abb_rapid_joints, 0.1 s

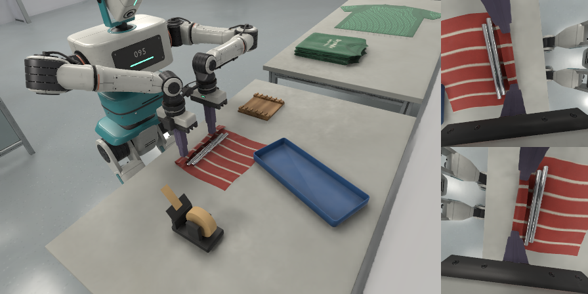R joints 115 23 -118 106 -71 68 156, 418 -85 27, 0 0 -100, 99 11 0, 0. L joints 88 26 -85 108 -91 94 -3, 403 68 27, 0 0 -100, -99 -10 0, 0. Torso joints 300. Base. Camera 1065 -519 659, -57 53 -63, 73 68 -8
T_ROB_R: MoveAbsJ [115.3,23.5,-118.0,105.5,-70.6,68.2,156.5], vmax, fine, tool0;
T_ROB_R: g_MoveTo 0.0;
T_ROB_L: MoveAbsJ [87.6,26.5,-85.2,107.5,-91.0,93.9,-3.3], vmax, fine, tool0;
T_ROB_L: g_MoveTo 0.0;
Set_torso [300.1];
Set_base [0.0,0.0,0.0];

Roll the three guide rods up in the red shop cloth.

T_ROB_R: MoveAbsJ [115.5,23.7,-118.1,106.4,-70.7,68.1,157.0], vmax, fine, tool0;
T_ROB_L: MoveAbsJ [87.5,26.6,-85.3,108.3,-91.0,93.9,-2.7], vmax, fine, tool0;
Set_base [-0.1,0.0,0.0];
